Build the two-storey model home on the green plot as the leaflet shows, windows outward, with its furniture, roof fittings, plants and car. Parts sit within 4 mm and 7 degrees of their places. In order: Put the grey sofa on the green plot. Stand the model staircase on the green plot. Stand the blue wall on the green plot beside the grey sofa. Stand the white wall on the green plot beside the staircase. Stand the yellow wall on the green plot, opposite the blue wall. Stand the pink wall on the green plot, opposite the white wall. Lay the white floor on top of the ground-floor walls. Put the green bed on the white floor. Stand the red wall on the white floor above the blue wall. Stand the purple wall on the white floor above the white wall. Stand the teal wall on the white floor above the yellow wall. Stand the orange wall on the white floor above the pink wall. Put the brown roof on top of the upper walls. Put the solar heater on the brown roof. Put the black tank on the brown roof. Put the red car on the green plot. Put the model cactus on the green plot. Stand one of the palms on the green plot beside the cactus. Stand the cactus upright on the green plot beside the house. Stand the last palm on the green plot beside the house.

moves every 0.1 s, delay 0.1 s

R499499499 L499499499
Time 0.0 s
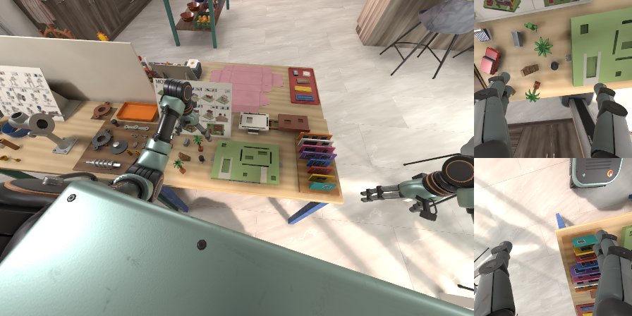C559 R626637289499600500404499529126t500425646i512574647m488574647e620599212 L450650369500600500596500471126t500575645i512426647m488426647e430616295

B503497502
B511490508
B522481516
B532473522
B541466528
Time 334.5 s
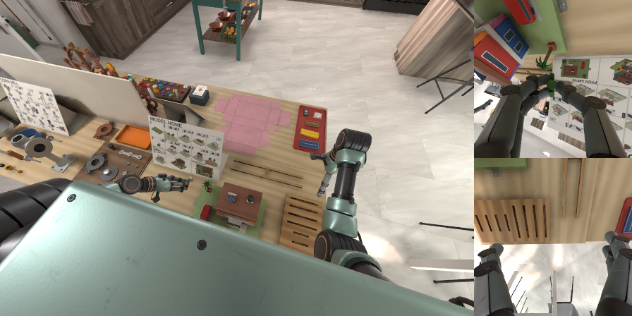C559 R587660324500600501525499597126t500414639i512584640m488585640e565622251 L441680320558573535425532558006t500512645i512488647m488489646e376589244

L517512458472478493500i500508497
L518513460471477493500
L519513461470475494500t500490496i500509497
L521513464469474495500t500489495i500510496m500508497
L523513468469474496500t500490496i500509497m500507498
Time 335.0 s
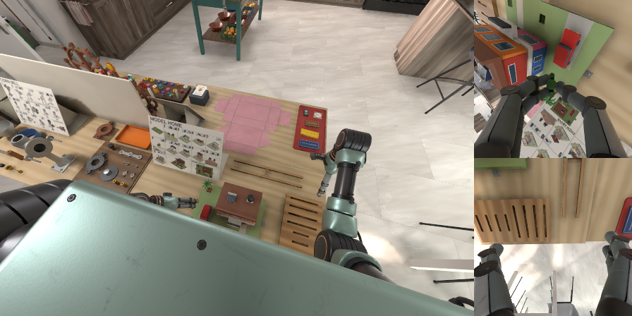C559 R587660324500600501525499597126t500414639i512584640m488585640e565622251 L450688298557580519419559497006t500512645i512488647m488489646e384596230

L526514473470473498500t500489495i500510496
L528514478471474500500m500508497
L530514482470473501500t500490496i500509497m500507498
L529514485471474501500t500489495i500509496m500507497
L527516487474476502500i500510496m500508497
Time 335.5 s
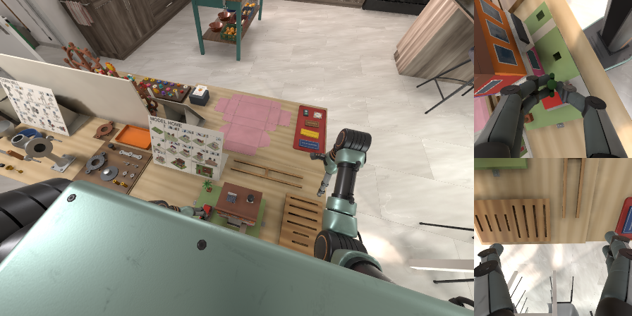C559 R587660324500600501525499597126t500414639i512584640m488585640e564622251 L464696285555584501440540430005t500511645i512489647m488489647e404609220

L524518488477479503500t500492497i500507497m500505498
L516517491485486502500t500491496
L508514494492493501500
L503510497496497501500t500492497
L501505498
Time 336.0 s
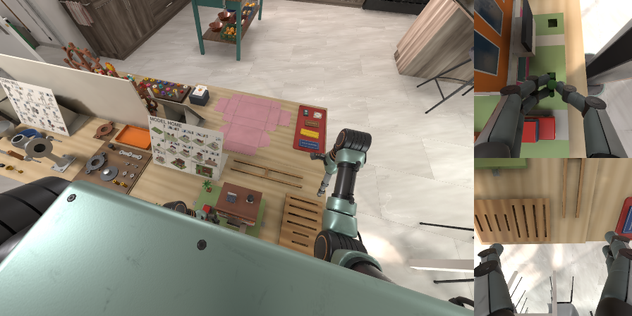C559 R587661324500600501525499597126t500414639i512584640m488585640e564622251 L475705279554584489467509406005t500511645i512488647m488489647e421617220

hold
L500500499
hold
hold
L500500500
hold
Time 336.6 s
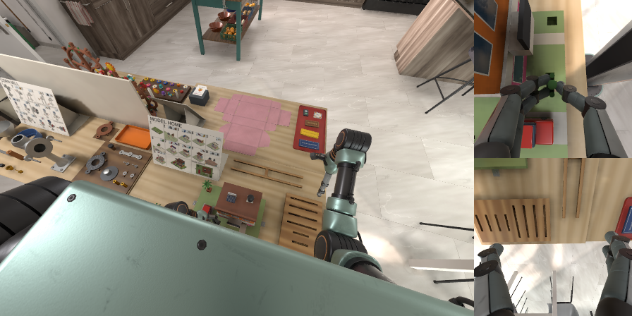C559 R587661324500600501525499597126t500414639i512584640m488585640e564622251 L475707279553584488467507406006t500512646i512489646m488489647e422618220

hold
L500499499
L501499499
L507501499
L512502499499499501500
L513504499
L511505499
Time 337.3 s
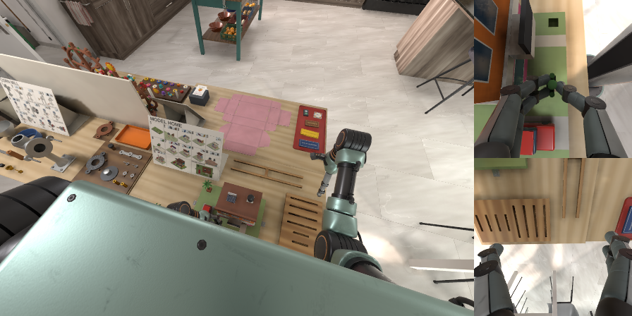C559 R587660324500600501525499597126t500414639i512584640m488585640e565622251 L478708279553584488468507406006t500512646i512489646m488489647e426619220

L507504499
L504503499
hold
hold
L499499498
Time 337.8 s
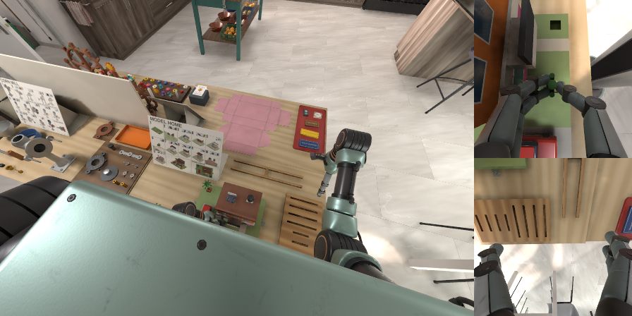C559 R587660324500600501525499597126t500414639i512584640m488585640e564622251 L482710279552584488468506405006t500512646i512489646m488489647e430620220

hold
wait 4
L499500499
hold
hold
hold
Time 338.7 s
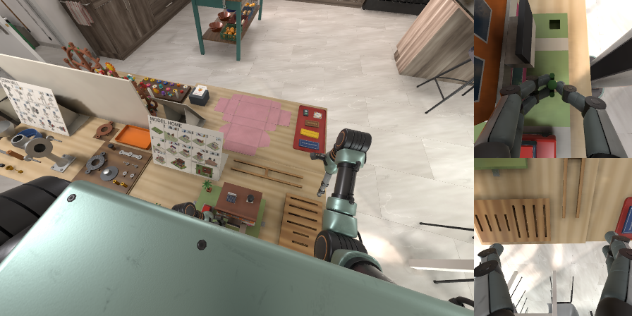C559 R587660324500600501525499597126t500414639i512584640m488585640e564622251 L481710279552584488468506405006t500512646i512489646m488489647e430620220

L499501499
hold
L499501500
hold
hold
hold
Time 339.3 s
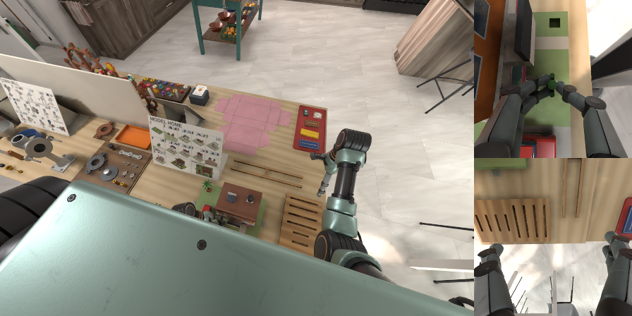C559 R587660324500600501525499597126t500414639i512584640m488585640e564622251 L481711279552584488468506405006t500512646i512489646m488489647e429620221

hold
hold
L499500498
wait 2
L500500499
L500501499
L500502499
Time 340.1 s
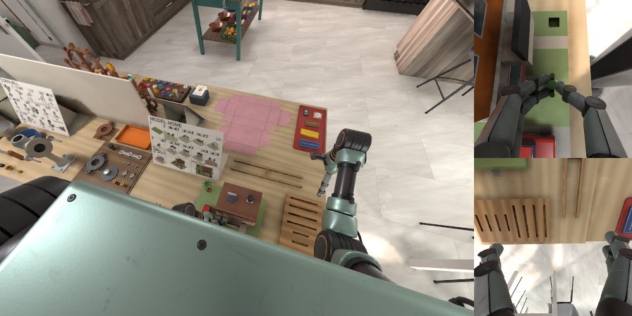C559 R587660324500600501525499597126t500414639i512584640m488585640e564622251 L481711279552584488468506405006t500512646i512489646m488489647e429620221

L500503499
L500504499
L500503499
L500502499
hold
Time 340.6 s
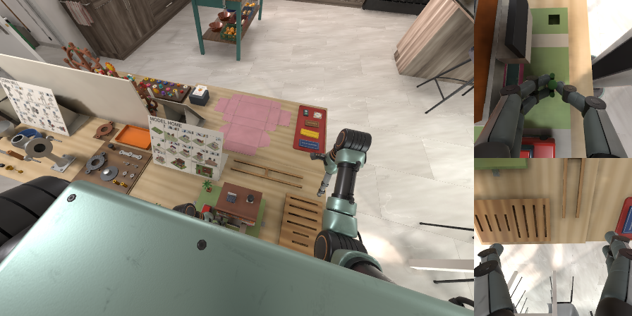C559 R587661324500600501525499597126t500414639i512584640m488585640e564622251 L481713279553584488468506405006t500512646i512489646m488489647e430621221

Lt500491496m500506497
Lt500490495i500508497m500507497
Lt500489495i500509497m500508497
Lt500489495
hold
hold
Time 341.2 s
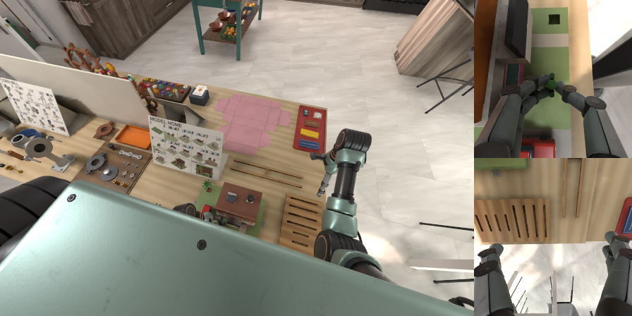C559 R587661324500600501525499597126t500414639i512584640m488585640e564622251 L481713279553584488468506405005t500511645i512488646m488489646e430621221

Lt500494497i500505498m500504498
Lt500501500i500501500m500501500
Lt500502500i500498500m500498500
Lt500503500i500497500m500497500
L500499499t500503500i500496500m500496500
L500496499t500506500i500494500m500494500
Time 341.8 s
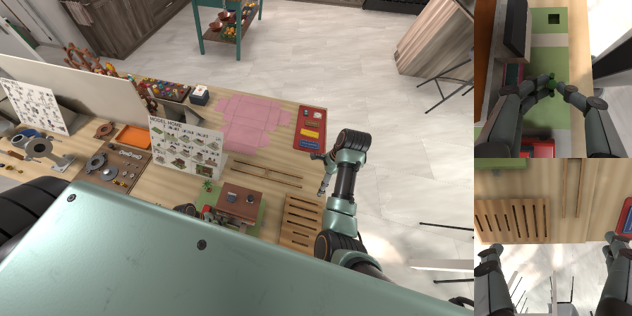C559 R587661324500600501525499597126t500414639i512584640m488585640e564622251 L481713279552584488468506405010t500514645i512486647m488487646e430621221

L500489499i500496500
L498483498
L490476497
L482472497
L476473497499500500500
